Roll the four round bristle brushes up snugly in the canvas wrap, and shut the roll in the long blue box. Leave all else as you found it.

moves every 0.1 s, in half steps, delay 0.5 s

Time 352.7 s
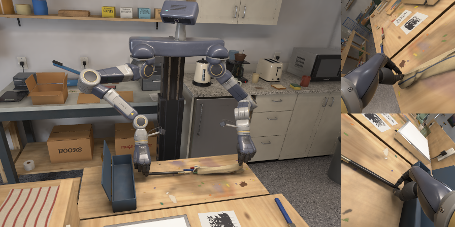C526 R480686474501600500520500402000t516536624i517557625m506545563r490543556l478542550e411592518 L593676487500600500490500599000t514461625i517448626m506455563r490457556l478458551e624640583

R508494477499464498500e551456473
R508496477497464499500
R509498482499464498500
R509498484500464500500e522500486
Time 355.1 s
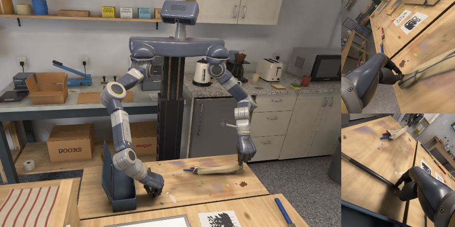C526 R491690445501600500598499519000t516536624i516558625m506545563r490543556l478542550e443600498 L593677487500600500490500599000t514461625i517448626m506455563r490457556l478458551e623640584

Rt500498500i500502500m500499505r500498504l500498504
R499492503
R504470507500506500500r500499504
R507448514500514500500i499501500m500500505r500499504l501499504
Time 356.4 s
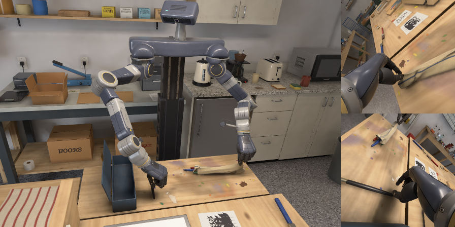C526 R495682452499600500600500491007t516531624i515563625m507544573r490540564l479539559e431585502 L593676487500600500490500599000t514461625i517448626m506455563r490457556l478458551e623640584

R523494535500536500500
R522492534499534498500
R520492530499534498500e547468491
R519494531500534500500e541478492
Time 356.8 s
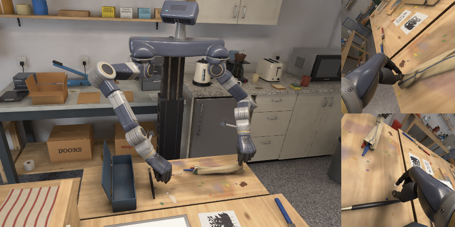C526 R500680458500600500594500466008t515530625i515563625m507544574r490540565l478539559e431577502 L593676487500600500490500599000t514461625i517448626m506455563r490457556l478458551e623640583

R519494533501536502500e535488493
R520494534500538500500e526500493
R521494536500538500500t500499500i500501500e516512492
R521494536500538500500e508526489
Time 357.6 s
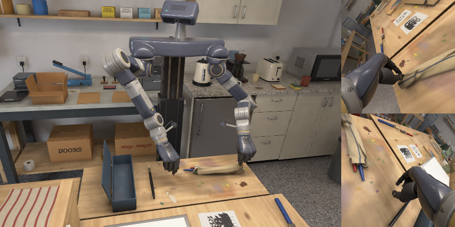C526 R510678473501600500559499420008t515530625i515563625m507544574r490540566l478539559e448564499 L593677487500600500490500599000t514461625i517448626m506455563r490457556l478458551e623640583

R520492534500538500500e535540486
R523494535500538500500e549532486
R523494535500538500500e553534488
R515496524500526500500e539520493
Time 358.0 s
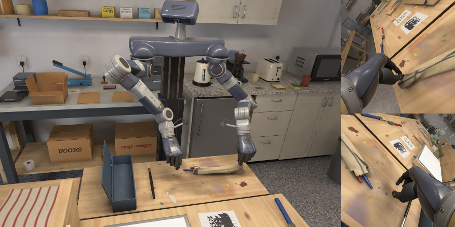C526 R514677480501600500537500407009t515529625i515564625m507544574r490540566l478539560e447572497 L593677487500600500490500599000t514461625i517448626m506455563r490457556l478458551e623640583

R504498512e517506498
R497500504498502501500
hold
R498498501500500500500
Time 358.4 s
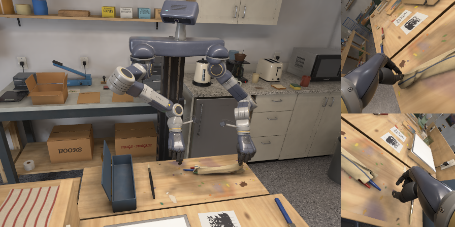C526 R519675487500600500510500400009t515529625i515564625m507544574r490540566l478539559e453582494 L593677487500600500490500599000t514461625i517448626m506455563r490457556l478458551e623640583

R500498500
hold
hold
hold
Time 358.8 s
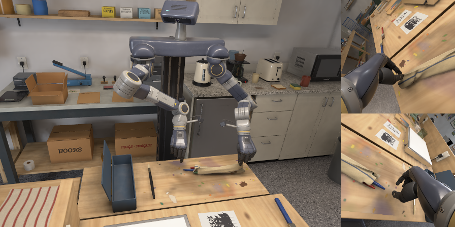C526 R521675490500600500498500400009t515529625i515564625m507544574r490540566l478539560e459585493 L593677487500600500490500599000t514461625i517448626m506455563r490457556l478458551e623640584

hold
hold
hold
hold
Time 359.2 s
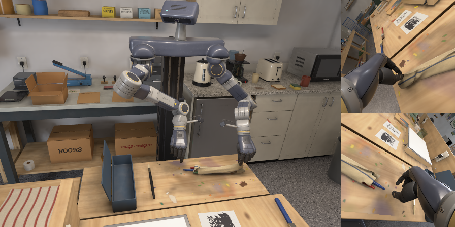C526 R521675490500600500498500400009t515529625i515564625m507544574r490540566l478539560e459585493 L593677487500600500490500599000t514461625i517448626m506455563r490457556l478458551e623640583

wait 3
R524526503500502500500
R549550503500504500500
R545556504e555550501
R528548501500502500500e538536503
R510542502e522530504
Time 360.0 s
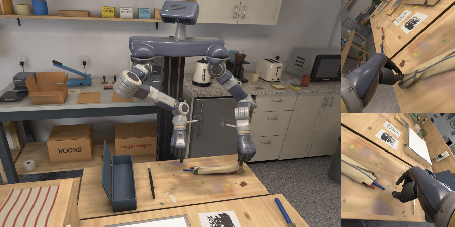C526 R521675490500600500498500400009t515529625i515564625m507544574r490540566l478539559e459585493 L593677487500600500490500599000t514461625i517448626m506455563r490457556l478458551e623640583

R499534503e511524503
R496518502499500498500
hold
hold
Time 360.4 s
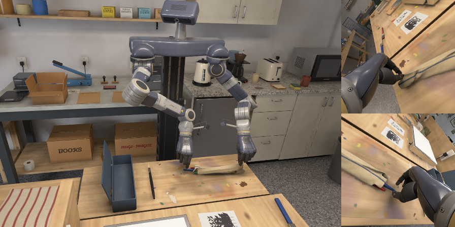C526 R530686490499600500496500400010t515529625i515564625m507544574r490540566l478539559e469594493 L593677487500600500490500599000t514461625i517448626m506455563r490457556l478458551e623640583

Rt500506500i500496500
Ri500495500
Rt500507500
Rt500507499i501495500
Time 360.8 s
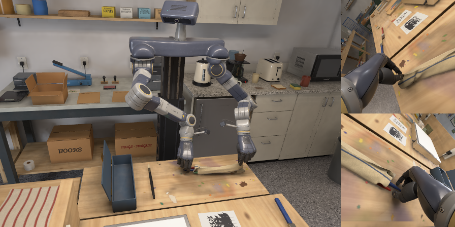C526 R530690490500600500495500400010t515529625i515564625m507544574r490540566l478539560e470598493 L593676487500600500490500599000t514461625i517448626m506455563r490457556l478458551e623640583

Rt500507499i501495500
Rt500504499i500497499
Rt501509497i501493497m500500499r500500499l501501499
Rt501514495i502488495m500500497r500500497l501500497
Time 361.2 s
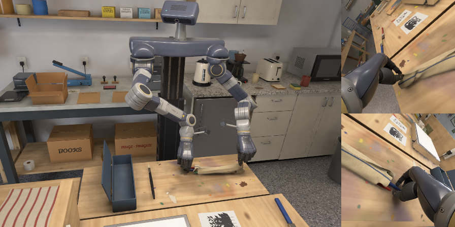C526 R530690490500600500496500400004t515533625i515560626m507544574r490540566l478539559e470597493 L593677487500600500490500599000t514461625i517448626m506455563r490457556l478458551e623640583

Rt501516495i502486495
Rt501515495m500500497r500500497l501500497
Rm500500497r500500497l501500497
Rm500500497
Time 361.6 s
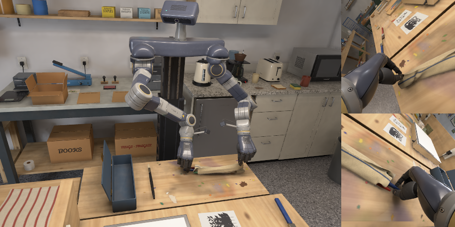C526 R530690490500600500495500400001t515535625i516559626m507544574r490540566l479539559e470597493 L593677487500600500490500599000t514461625i517448626m506455563r490457556l478458551e623640583

Rm500500497r500500497l500500498
Rm500500497r500501497l500500498
hold
R490498503m500500497r500501498l500501498
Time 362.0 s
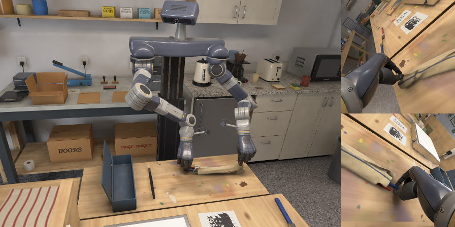C526 R530690490500600500495500400000t515536624i516558625m507544570r490540562l479539556e470598493 L593677487500600500490500599000t514461625i517448626m506455563r490457556l478458551e623640583

R479496502
R465494503i503485495m500500497r500501498
R454492504e463486499
R446490501m500501498l500501499e457480500
R440490498500498500500r499501499e445478502
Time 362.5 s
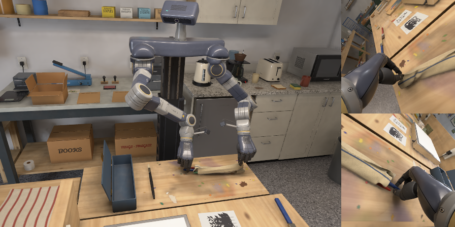C526 R530690490500600500495500400000t515536624i516558625m507544566r490540559l479539553e470598493 L593677487500600500490500599000t514461625i517448626m506455563r490457556l478458551e623640583

R435490492500494500500e423486509
R433490485500492500500e414492516
R430490483500492500500e403498526
R429490481500492500500e404494532
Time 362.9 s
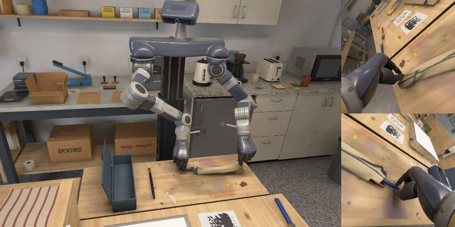C526 R522689490500600500495500400000t515536624i517558626m507544563r490541557l479540552e462595493 L593676487500600500490500599000t514461625i517448626m506455563r490457556l478458551e623640583

R432490479500492500500e405490539
R433490476500490500500e406496549
R435492471500488500500t502514495r500501500l500501500e414490552
R438492467499486498500e426484553
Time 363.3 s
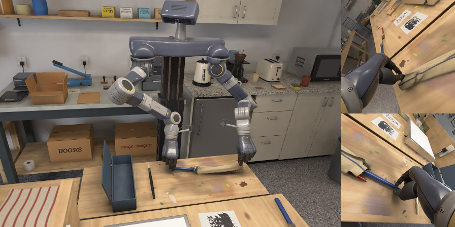C526 R508687488500600500500500400000t515536624i517558626m507545562r490542556l478541551e444592496 L593677487500600500490500599000t514461625i517448626m506455563r490457556l478458551e623640584

R437492463499484498500e435478552
R441494465500484500500
R463494477500490500500
R487496493t503514495i501485494
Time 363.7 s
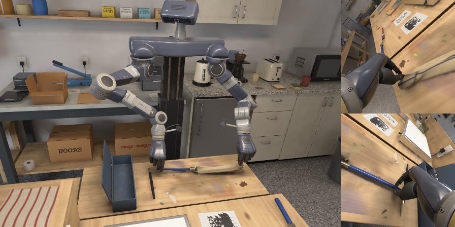C526 R493685483500600500507500400000t515536624i517558626m507545562r490542556l478541551e424591506 L593677487500600500490500599000t514461625i517448626m506455563r490457556l478458551e623640583

hold
hold
hold
hold
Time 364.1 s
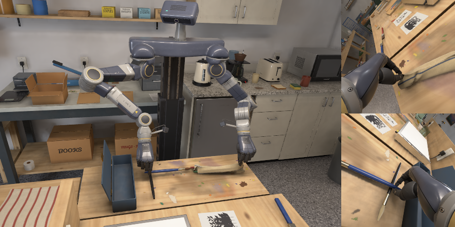C526 R480684475500600500518500402000t515537624i517558626m507545562r490543556l478542551e414585515 L593676487500600500490500599000t514461625i517448626m506455563r490457556l478458551e624640583

hold
hold
R509494475500484500500e504494495
R517486450500470500500e514478488
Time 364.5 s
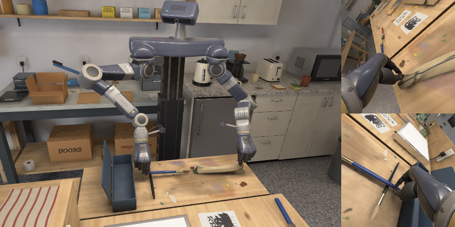C526 R480684475500600500519500402001t516536624i516558625m507545562r490543556l478542551e414585515 L593677487500600500490500599000t514461625i517448626m506455563r490457556l478458551e624640583

R519484445500464500500e530456475
R519488454500464500500e541448470
R517488464499464498500
R516494474499466498500
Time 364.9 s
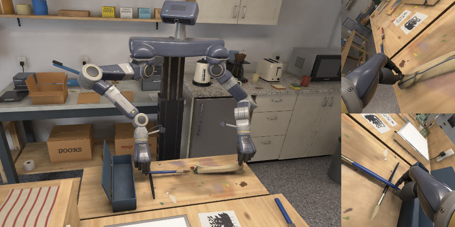C526 R480684474500600500520500402001t516536624i516558625m507545562r490543556l478542551e414585515 L593676487500600500490500599000t514461625i517448626m506455563r490457556l478458551e623640583

R514494479498466501500
R516496483500466500500
R513498486499470498500
R511498487499476498500
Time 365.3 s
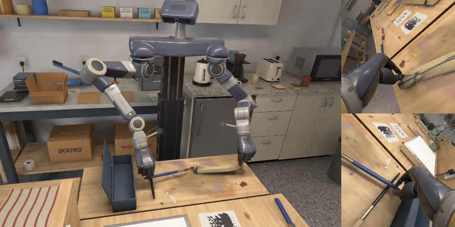C526 R484681463500600500546501411001t516536624i516558625m507545562r490543556l478542551e419577510 L593677487500600500490500599000t514461625i517448626m506455563r490457556l478458551e623640583

R509498491500478500500e518500491
R510500493500474500500e508510494
R510504493500468500500e509518491
R512504489500466500500e514518488
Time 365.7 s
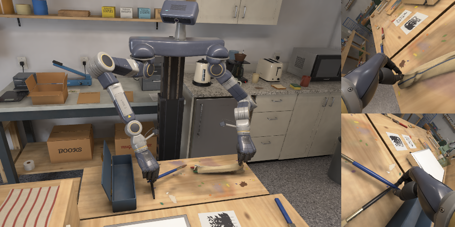C526 R488680458500600500567500426001t516536624i516558625m507545562r490543556l478542551e429569505 L593676487500600500490500599000t514461625i517448626m506455563r490457556l478458551e623640584

R514504488500464500500e513526486
R516504487500464500500e510530488
R515506490500466500500e506536490
R515506490500466500500e504544491
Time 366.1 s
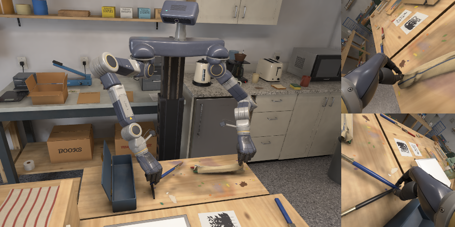C526 R490681455500600500582500442001t516536624i516558625m507545562r490543556l478542551e434569502 L593676487500600500490500599000t514461625i517448626m506455563r490457556l478458551e623640583

R515508490499464498500e511544490
R513508491499464498500e513544491
R513508491500466500500e515550490
R515512490500466500500e524554490 Le502498499
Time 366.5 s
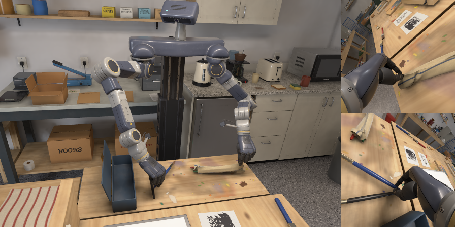C526 R494682452500600500594500466001t516536624i516558625m507545562r490543556l478542551e436575500 L593677487500600500490500599000t514461625i517448626m506455563r490457556l478458551e623640584

R515516490500466500500t501514496e534558487
R509522495500476500500e524554494
R502526499498490501500t501512496i502487495e512544498
R499518503t501506498i501494498e504528500
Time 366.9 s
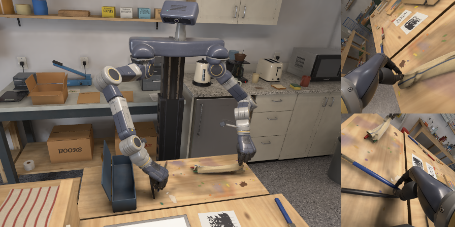C526 R496684450501600500599499489001t516536624i516558625m507545562r490543556l478542551e437582499 L593677487500600500490500599000t514461625i517448626m506455563r490457556l478458551e623640584

Rt500500499i500501500e502512499
R499500503t500499500i500502500
Rt500497500i499503500
Rt500496500i499503500
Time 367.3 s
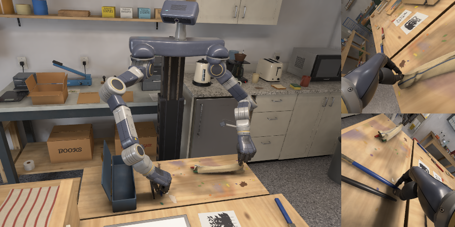C526 R499689448500600500600500510001t516536625i516558625m507545562r490543556l478542551e442593497 L593677487500600500490500599000t514461625i517448626m506455563r490457556l478458551e623640584

hold
Ri500502500m500499504r500499502l501498502
Rr500498506l500499503
R503478505500504500500m499499508r500499505l501498506
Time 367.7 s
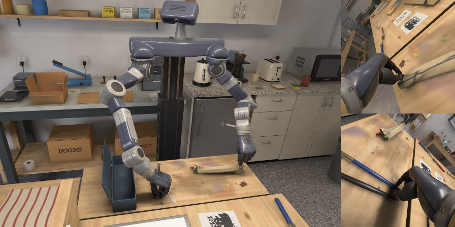C526 R499690448500600500599500510004t515534625i516560625m507545562r490543556l478542551e442596497 L593676487500600500490500599000t514461625i517448626m506455563r490457556l478458551e624640583

R505452509500508500500m499500505r500499503l500499504
R509452518500518500500r500500502
R516472530500530500500m500500502r500500502l500500502
R521488536500536500500m500500502r500500502
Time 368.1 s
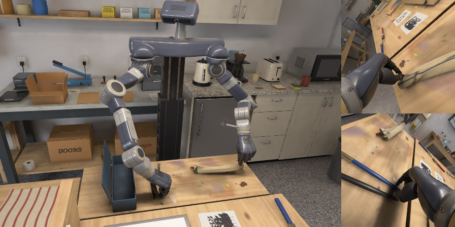C526 R499690448500600499599500510008t515531624i515563626m507544564r490542557l478541552e442596497 L593676487500600500490500599000t514461625i517448626m506455563r490457556l478458551e624640583

R522492534500536500500m500500502r500500502
R522494534500536500500m500500502r500500502l501500501
R522494534499536498500m500500502l501500501
R523494535499536498500m500500502
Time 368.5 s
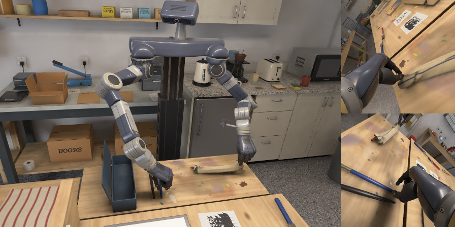C526 R500683450500600500600500500008t515531624i515564626m506544570r490541562l478540557e438589498 L593677487500600500490500599000t514461625i517448626m506455563r490457556l478458551e624640583

R521492536500536500500r500499501l500499501
R521492536500536500500m500500501
R522494534500534500500t500499500
R521494527499530498500e542472494
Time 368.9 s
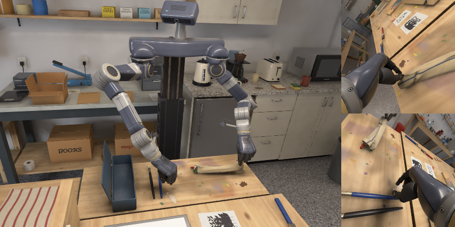C526 R506681458500600500595500469008t515531624i515564626m506544573r490541565l479540559e436578500 L593677487500600500490500599000t514461625i517448626m506455563r490457556l478458551e624640583

R515494519499524498500e514496497
R508498519501518502500e499506498
R506498520501518502500e505506497
R513496525500524500500e509508495
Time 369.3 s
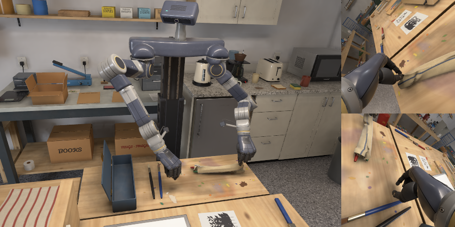C526 R511680465500600500583500445008t515530624i515564626m506544574r490540566l478539560e446567498 L593676487500600500490500599000t514461625i517448626m506455563r490457556l478458551e624640583

R520494530499530498500e503518494
R522496534500534500500e503528492
R520494534500536500500e498538492
R521494536500536500500e502546490
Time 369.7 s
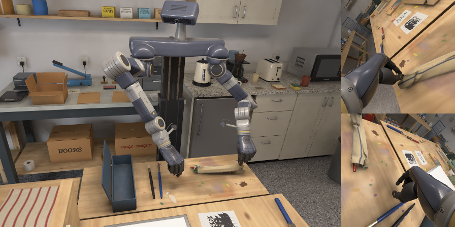C526 R513679469500600500573500432009t515530624i515564626m506544574r490540566l478539560e447566498 L593676487500600500490500599000t514461625i517448626m506455563r490457556l478458551e624640583

R520494534500536500500e506554490
R520496534500536500500
R520496534500536500500
R522494534500536500500
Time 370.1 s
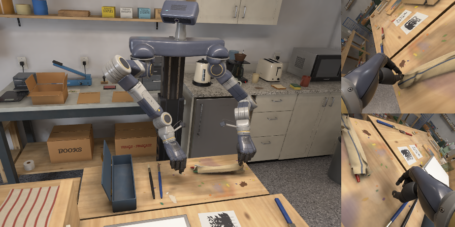C526 R518679475500600500557500418009t515530624i515564626m506544574r490540566l478539560e448570497 L593677487500600500490500599000t514461625i517448626m506455563r490457556l478458551e623640583

R522494534500536500500
R520494534500536500500e554526492
R519494533501536502500e558524494
R515496524499524503500e544520497
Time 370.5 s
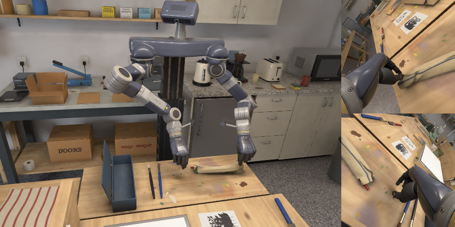C526 R522677482501600500533500405009t515530624i515564626m506544574r490540566l478539560e449580495 L593677487500600500490500599000t514461625i517448626m506455563r490457556l478458551e624640583

R506498511498510501500e520506499
Re504500500
hold
hold
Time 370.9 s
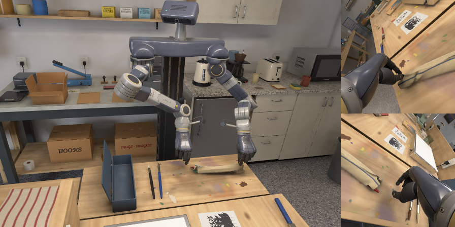C526 R527676489501600500506500400009t515530624i515564626m506544574r490540566l478539560e459587493 L593676487500600500490500599000t514461625i517448626m506455563r490457556l478458551e624640583

hold
hold
R496498502
hold
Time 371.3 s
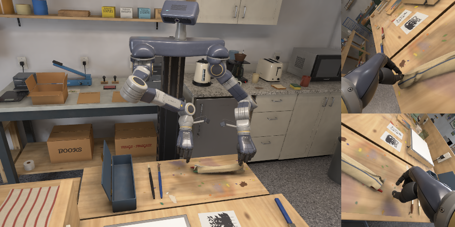C526 R529676491500600500498500400009t515530624i515564626m506544574r490540566l478539560e465589492 L593677487500600500490500599000t514461625i517448626m506455563r490457556l478458551e623640583

hold
hold
hold
hold
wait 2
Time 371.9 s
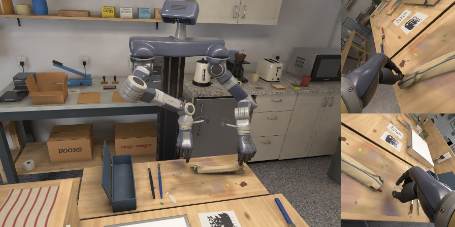C526 R528676491500600500498500400009t515530624i515564626m506544574r490540566l478539560e465589492 L593677487500600500490500599000t514461625i517448626m506455563r490457556l478458551e624640583

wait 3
R523522513500498500500
R544546524
R541552522500498500500
R523544513e532530506
R508538507e521520505
R502532504
R496518502
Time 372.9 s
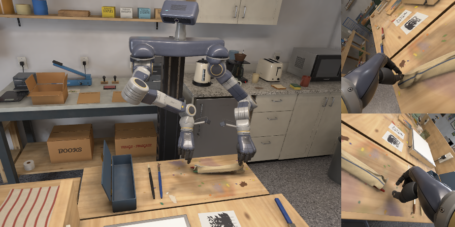C526 R533681494500600500499500400009t515530624i515564626m506544574r490540566l478539560e470594493 L593676487500600500490500599000t514461625i517448626m506455563r490457556l478458551e624640583

hold
hold
Rt500504500i500496500
Rt500505500i500495500
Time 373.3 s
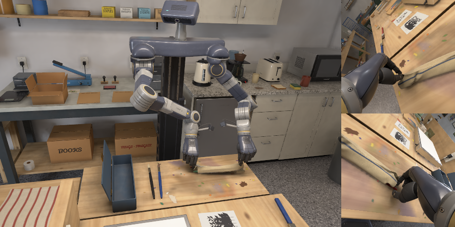C526 R537689495500600500499500400009t515530624i515564626m506544574r490540566l478539560e475599494 L593676487500600500490500599000t514461625i517448626m506455563r490457556l478458551e624640583

Rt500505500i501494500
R499500503t500505500i501494500
Rt500504500i501494500
hold
Rt500506498i501492497
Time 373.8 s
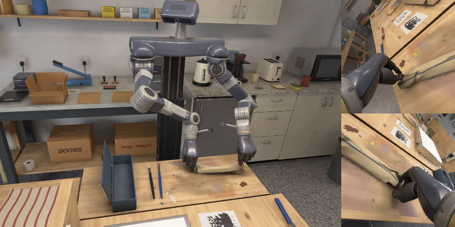C526 R536690495500600500499500400007t515531624i515562626m506544574r490540566l478539560e475601494 L593677487500600500490500599000t514461625i517448626m506455563r490457556l478458551e623640583

Rt501513496i502486495m500500497r500500497l501501498
Rt501517494i503482493
Rm500500497r500500497l501501497
Rt501510497i502491497m500500497r500500497l501500497
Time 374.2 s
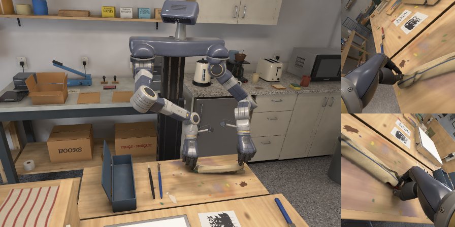C526 R536690495500600500499500400001t515535625i516558626m506544574r490540566l478539560e475601494 L593677487500600500490500599000t514461625i517448626m506455563r490457556l478458551e623640583

Rt500505499i500496499m500500497
Rt500504499i500497499m500500497r500500497l500500498
Ri500496499m500500497r500500497l500500498
Ri501495498m500500497r500501498
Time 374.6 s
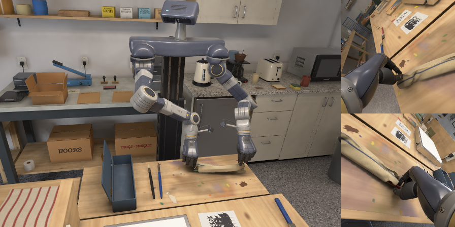C526 R537691495500600500499500400000t516540623i517551624m506544572r490540564l479539558e476601494 L593677487500600500490500599000t514461625i517448626m506455563r490457556l478458551e623640583

Rl500501498
Rt500505498m500501498
Rt500503499i500498499m500501500l500501500
Rt500500501i500500501m500500501r500499500l500499501
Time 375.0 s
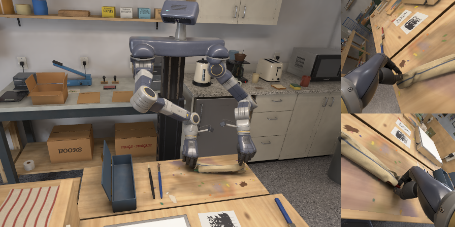C526 R537691495500600500499500400000t515540624i517551625m506544569r490540561l479539555e476601494 L593677487500600500490500599000t514461625i517448626m506455563r490457556l478458551e624640583

Rt500498500i500502500l500499501
Rt500496500i499504500m500499501r500499501
Rt500495499i499507500
Rt500492499i498514499m500500504r500500503l501500502
